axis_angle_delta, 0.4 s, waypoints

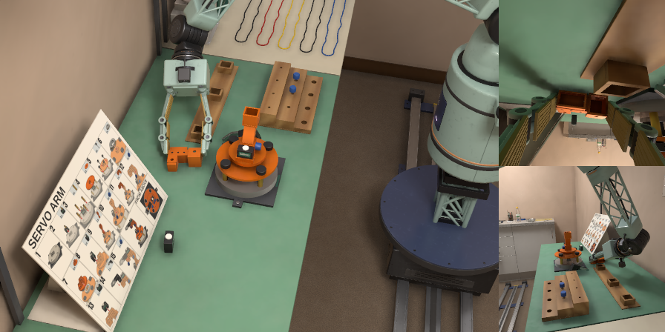R 829 457 33, -19 85 -50, -98 -18 8, 87. Base. Camera 426 1780 1339, 12 -70 -71, -98 -20 4

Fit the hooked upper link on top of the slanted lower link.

position: -1.6 0.5 9.3; rotation: 0.17 -0.75 0.64 25.9; gripper: 7.6
base: 0.0 0.0 0.0
